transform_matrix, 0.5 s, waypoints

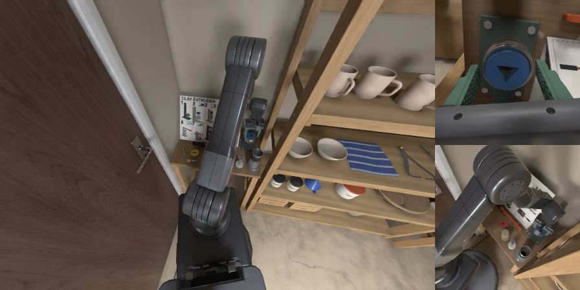R 505 -313 113, 0 0 -100, 11 99 0, 69. Camera -92 -12 794, 62 -9 -78, -14 -99 0
matrix: -0.994 0.106 0.004 0.505 0.106 0.994 0.004 -0.313 -0.003 0.005 -1.000 0.113; gripper: 0.069

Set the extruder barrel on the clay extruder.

matrix: -0.969 0.245 0.000 0.392 0.245 0.969 0.001 -0.295 0.001 0.001 -1.000 0.186; gripper: 0.073
